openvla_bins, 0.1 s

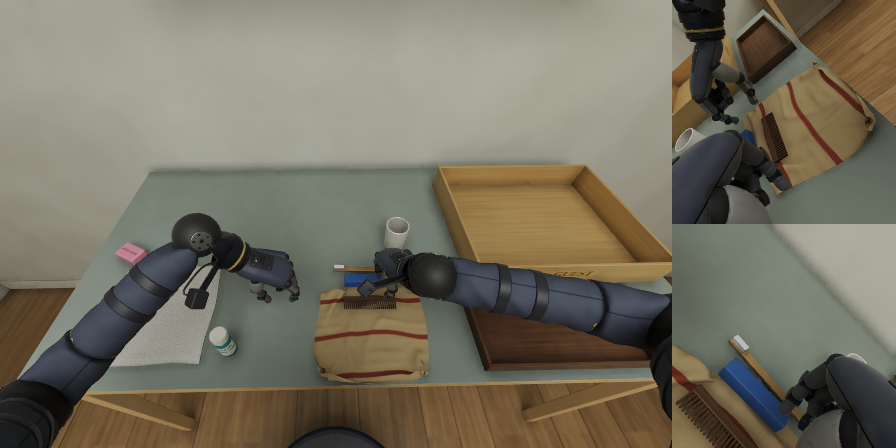R 109 137 661, -1 66 75, -26 -73 64, 22, tips 15 21 124, 15 73 125, 6 43 74, -10 40 66, -22 39 60. L -119 155 606, 2 66 75, -100 3 0, 22, tips 15 -21 125, 15 -73 126, 7 -44 74, -10 -40 66, -21 -39 60. Base. Head 0 49. Camera 674, 0 -66 -75

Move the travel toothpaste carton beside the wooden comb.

123 123 132 128 136 136 58 128 128 128 128 128 128 128 128 128 128 128 128 128 128 128 124 124 131 128 128 128 58 128 128 128 128 128 128 128 128 128 128 128 128 128 128 128 128 128 128 128 128
